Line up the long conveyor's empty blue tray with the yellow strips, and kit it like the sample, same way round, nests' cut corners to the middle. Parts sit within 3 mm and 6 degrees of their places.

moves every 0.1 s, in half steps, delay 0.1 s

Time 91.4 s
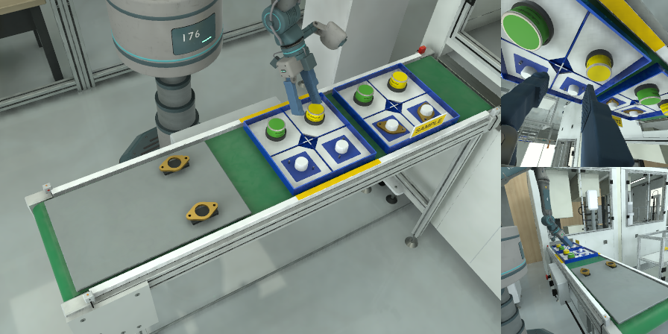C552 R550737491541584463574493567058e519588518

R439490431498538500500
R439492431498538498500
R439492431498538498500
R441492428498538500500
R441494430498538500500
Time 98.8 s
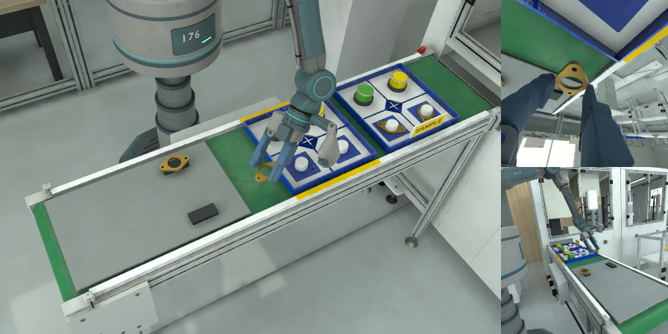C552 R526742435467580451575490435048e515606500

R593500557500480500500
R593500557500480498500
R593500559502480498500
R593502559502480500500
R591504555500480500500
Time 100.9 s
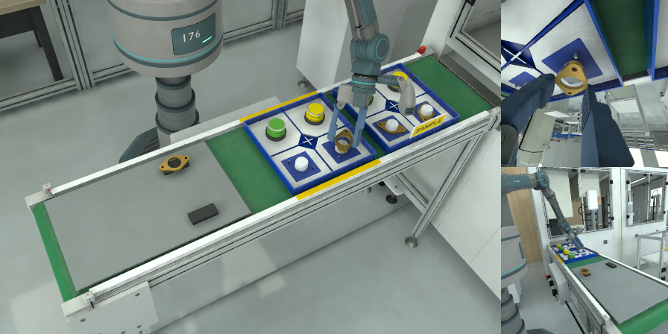C552 R577748466492581442596490473048e537615525

R496516501500500502500
R496516501
R498514500500500502500
R498512500500500502500
R498508500
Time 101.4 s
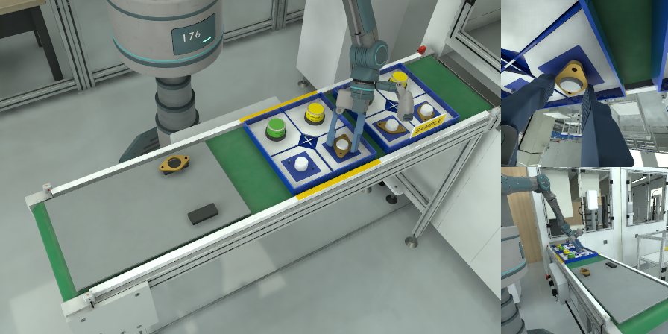C552 R577753466490581442596493473048e538619525

R498504500
hold
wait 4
R496496499
hold
hold
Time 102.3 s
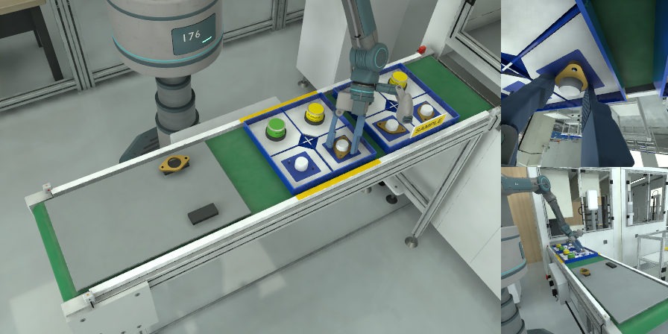C552 R576754466490581442596493473048e538620525

hold
R496498501500500500514
R496498501500500500509
hold
hold
hold
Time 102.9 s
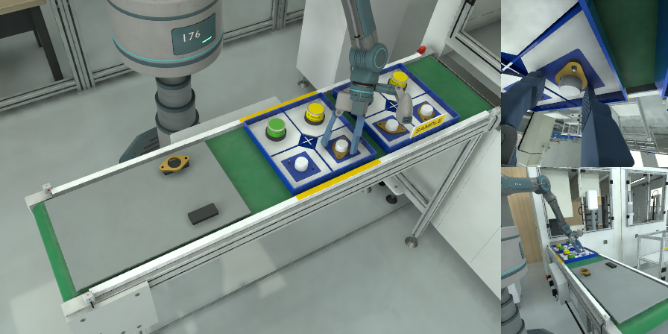C552 R576754466490581442596493473057e538620525

hold
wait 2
R500490500
R500482500
R496468499
R487456498500502500500
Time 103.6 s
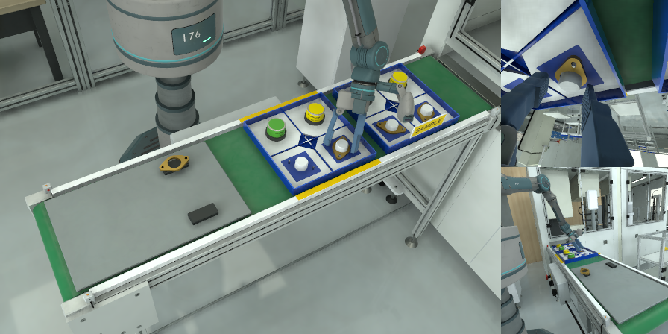C552 R577751466490581442596493473057e537617525

R466450495500506500500
R443454489500510500500
R415466484502516500500
R398478482502518500504
R390486481500520500500
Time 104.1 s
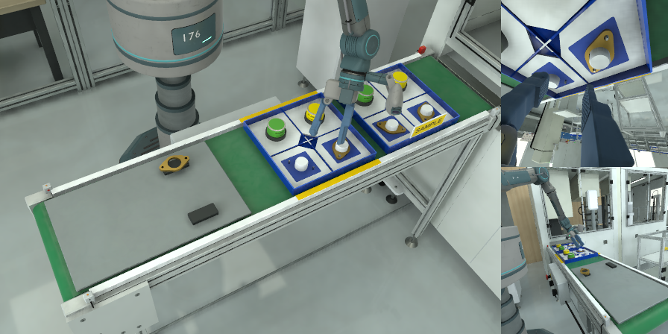C552 R560741462485582444593492463057e530604521

R388488482500520500500
R386490480500520500497
R386492480500520500500
R386494482502520500500
R388494482502520500500
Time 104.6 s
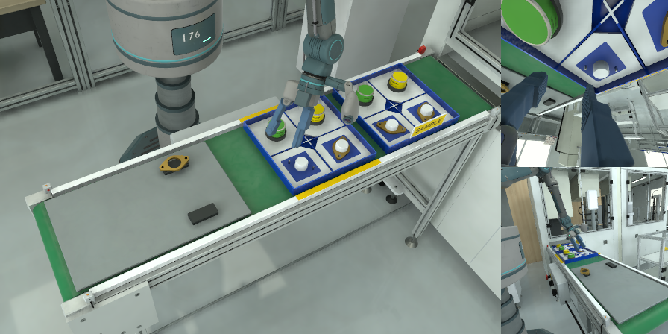C552 R530740457476582448584491447058e520597511

R386496482500520500500
R386498482500520500500
R388498482500520500500
R388500482500520500500
R388502482500520500504
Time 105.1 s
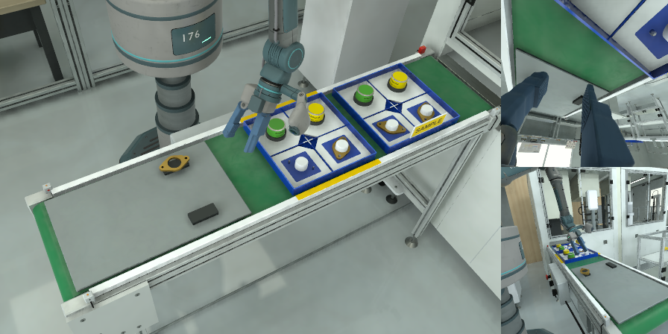C552 R500740452468583454573491432058e506593499

R389502484500520500500
R391504483500520500500
R395506485498520500500
R405508486498520500500
R418510490500520500500
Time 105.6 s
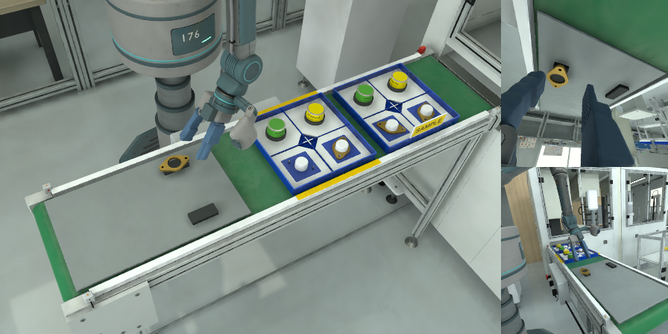C552 R471742446461583461559490420062e489594487

R435512493500518500500
R450512496500516500500
R467506497500512500503
R479502498
R490500502498502500500
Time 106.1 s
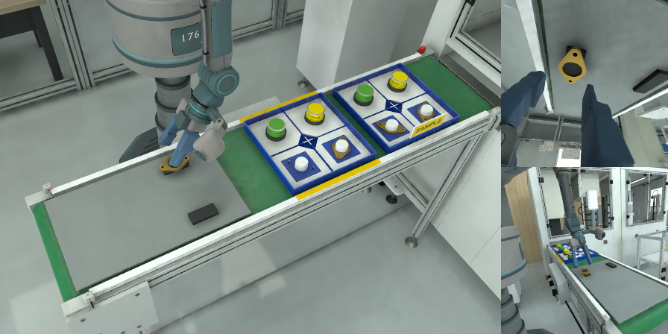C552 R459745444457584467549490413065e481597482

R498498502498502500495
hold
R500498502
hold
hold
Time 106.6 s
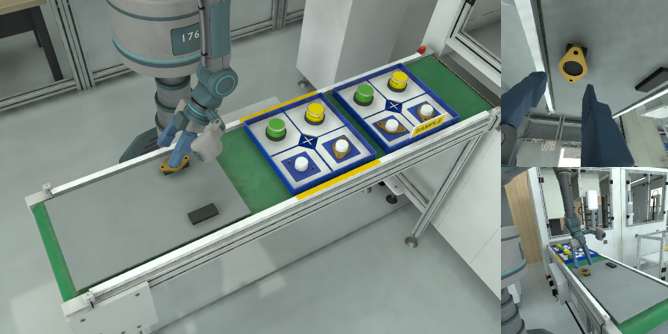C552 R459745444457584466548490413060e481597482

hold
hold
hold
R503498504
R503498505
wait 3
R500502502
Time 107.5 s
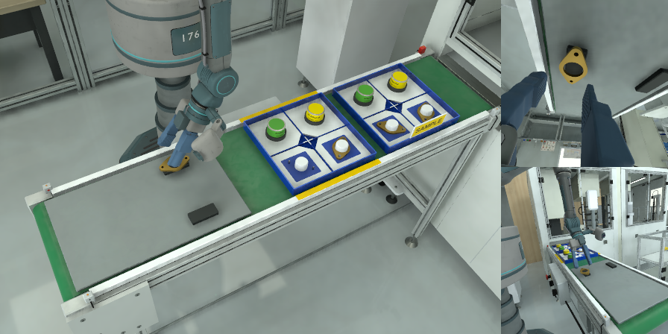C552 R459745445457584466548490413060e481597482

R500508502
R500516502
R500520500500498500500
R500522502
R498520502
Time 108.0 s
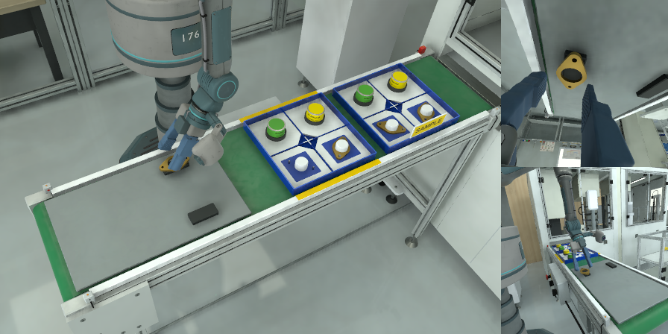C552 R459750445457584466549490413060e482602480

R500512502
R500506502
hold
hold
R498498502500500500475
hold
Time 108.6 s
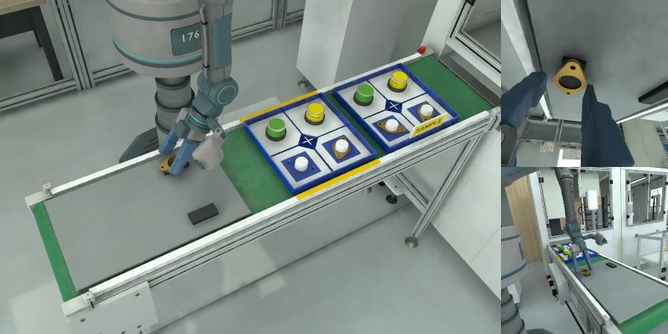C552 R459752444457584466549490413060e482604479

hold
hold
hold
hold
R501494504
R501484504
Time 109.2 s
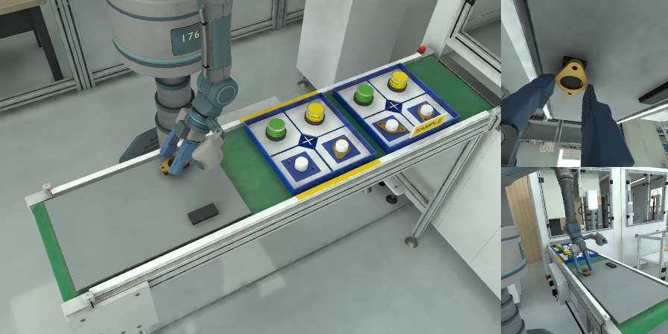C552 R459752444457584466549490413048e482604479

R500474502
R500468502
R500468502
R501480504
R499492504
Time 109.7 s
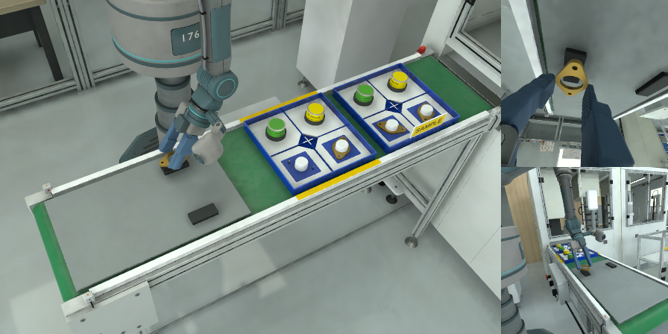C552 R459746444457584466549490413048e481598482

hold
hold
R509496502500496500500
R517496503500490500500
R531494504500482500500
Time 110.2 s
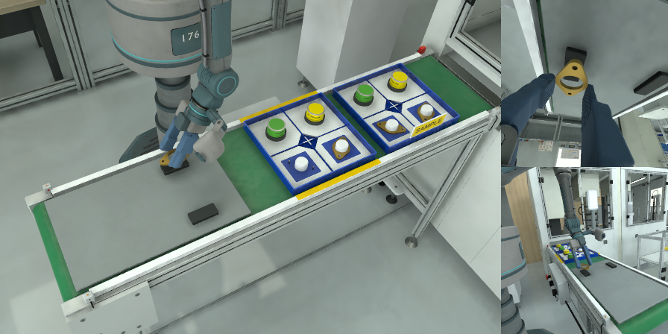C552 R461746445458584465552490415048e482598482

R544492503500474500500
R552492506500468500500
R556494507500466500500
R558492507500464498500
R558492507500464498500
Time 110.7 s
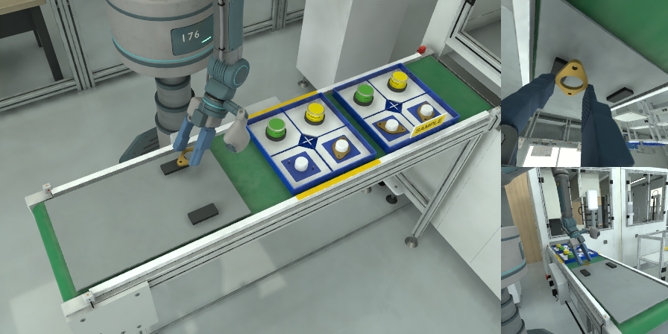C552 R475744446470584454574490434048e489596486

R557492509500464500500
R556492507500464500500
R556492507500464498500
R557492509500464498500
R557492509500464500500
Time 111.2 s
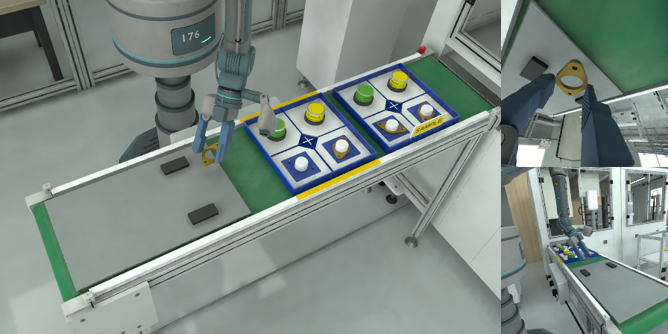C552 R490743447487583446592490462048e494594490

R557494509500464500500
R557494509502464500500
R555494509502464498500
R553494510500464498500
R553496512500464500500
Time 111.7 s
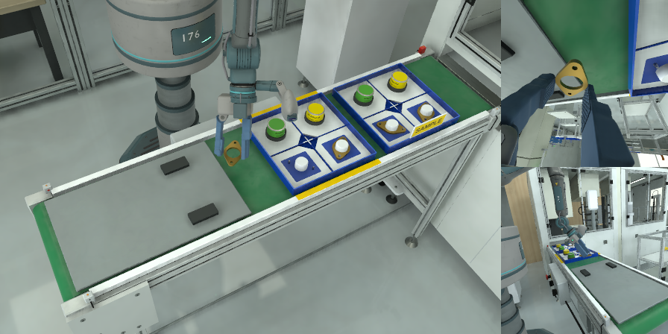C552 R506742450506583445599490495048e497593492

R555498511500464500500
R553498512502464498500
R551498512502464498500
R551498510500462500500
R551500510500462500500
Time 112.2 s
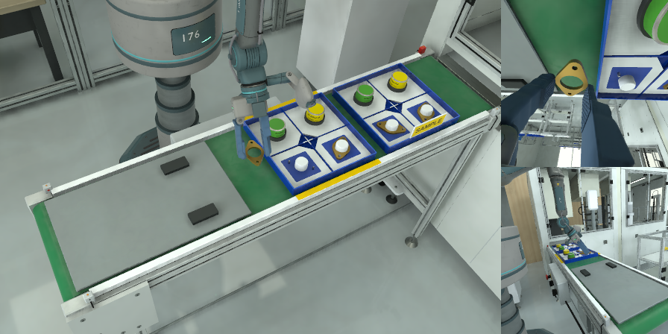C552 R520742452524584451595490529048e499594493

R551502510500464500500
R549502512502464500500
R549502512502464498500
R547502511500464498500
R543502512500464500500
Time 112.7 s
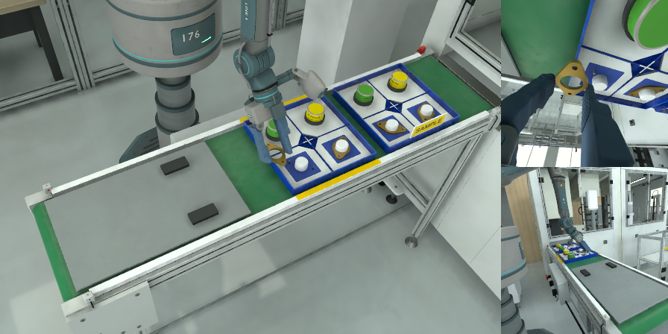C552 R534744455539584461580490559048e500596493

R539502511502464500500
R533504512502464498500
R525504511500464500500
R520504510500464500500
R520504510500464500500
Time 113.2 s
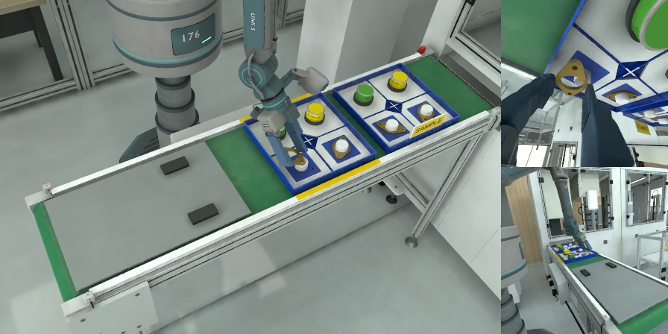C552 R543745458549584477555490583048e499598491

R520506510500464500500
R518506511500468500500
R515504511502472500500
R510500508502478500500
R505498505500486500500
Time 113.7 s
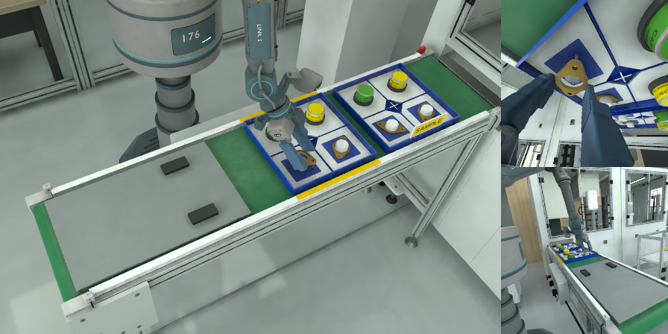C552 R547747460554584492530489595048e498602488

hold
R500498502
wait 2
R500500502
R498504502
R498508502498498500500
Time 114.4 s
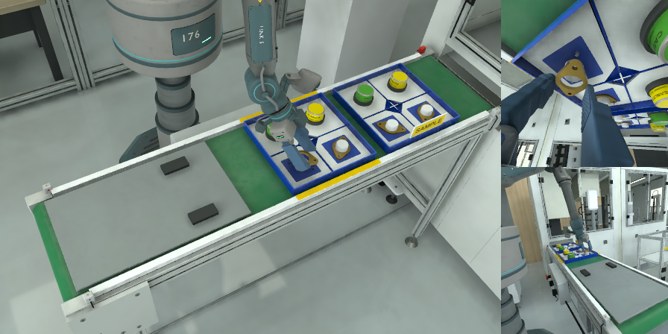C552 R548748460554584494528490596048e498603488

R498512500
R500516502498500500500
R500518502
R498516502496500501500
R498514502
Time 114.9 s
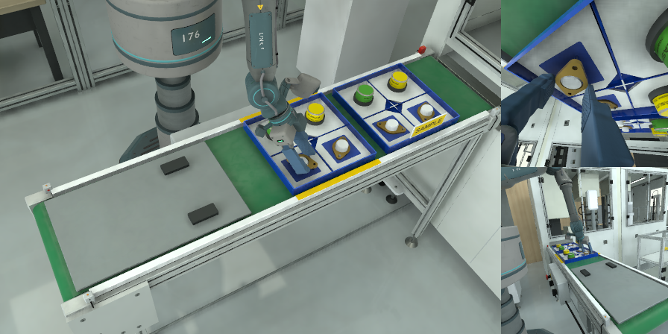C552 R548752460554584493527491596048e499607487

R498508502
R498504502
hold
hold
hold
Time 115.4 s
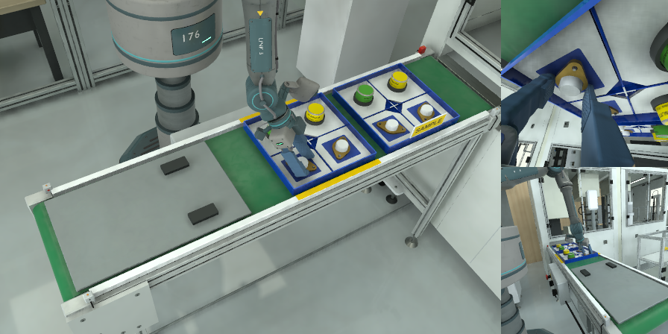C552 R548755460554584492527492596048e500608486

R500498502498500500514
R500498502498500500509
hold
hold
hold
hold
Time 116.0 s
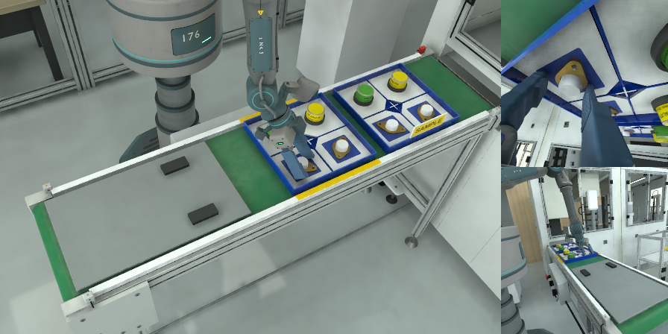C552 R548755460553584491527493596057e500608486

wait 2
R498492502
R499484504500500500505
R500468508500502500500
R496452511498504500509
R487436519498508500500
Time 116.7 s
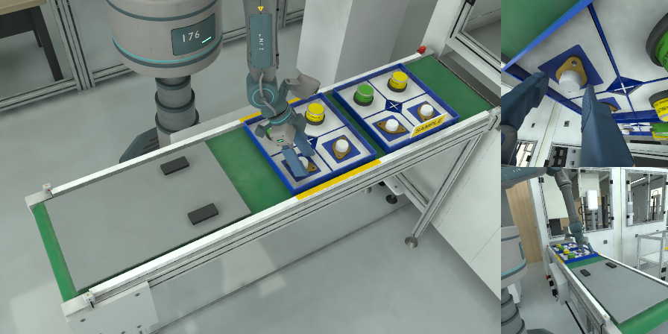C552 R548750461553584491528493596066e499602489

R477428527498514500504
R467426537496522501500
R458428545496528503505
R455430550496530503500
R455430550496530503504
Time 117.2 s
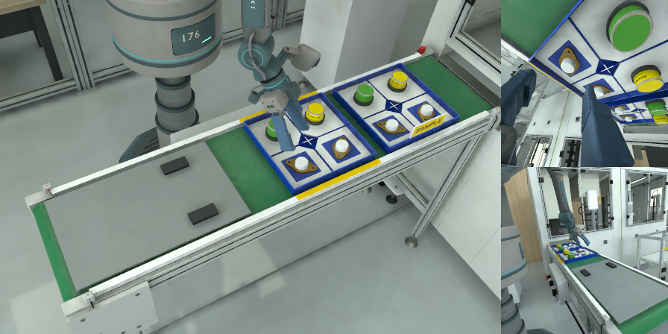C552 R540731470549584478546496589075e496581501

R456436546496528503500
R461442540496524503500
R471458530496518503500
R482474520498512500500
R491488508500506500500
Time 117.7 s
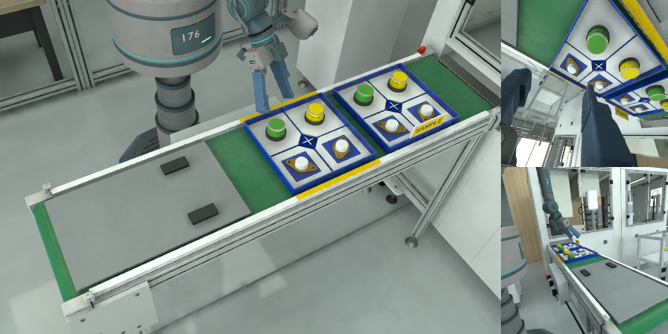C552 R530717480541584465564500577079e494568514

hold
hold
hold
hold
hold
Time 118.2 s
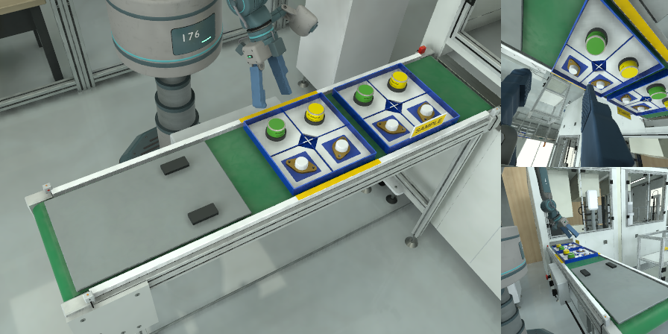C552 R529716481541584465565500576079e494568514

hold
hold
hold
hold
hold
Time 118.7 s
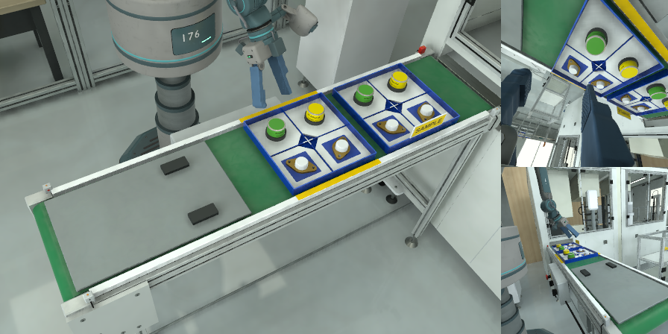C552 R529716481541584465565500576079e494568514

done
